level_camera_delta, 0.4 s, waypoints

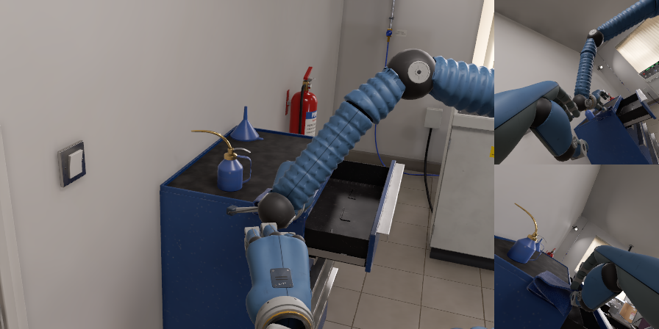R 157 644 1347, 22 75 63, 25 -67 70, 37, tips 27 63 197, 38 87 196, 7 164 199, -22 164 194. L 81 593 898, -8 64 77, 6 77 -63, 66, tips 26 -29 198, 37 -120 200, 7 -121 199, -22 -121 194. Camera 840, 1 37 93, 100 -4 0

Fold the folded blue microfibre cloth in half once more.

R500500500500500500503t505493501i500495498m500500500 L501500500500500500499t500499500i500500500r500501500
